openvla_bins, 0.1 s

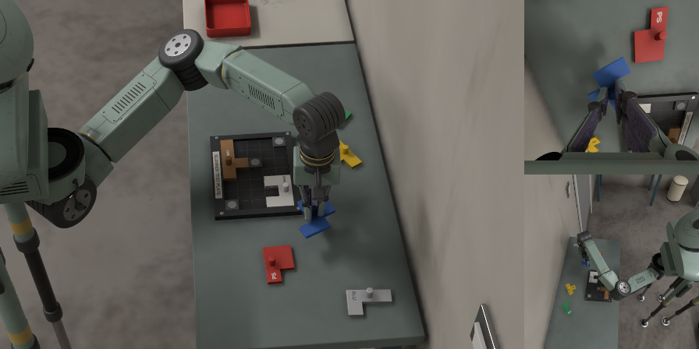R 101 63 1663, 1 66 75, -100 0 1, 11. Base. Camera 2262, 0 -66 -75

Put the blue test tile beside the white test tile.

114 119 135 128 137 138 15 128 128 128
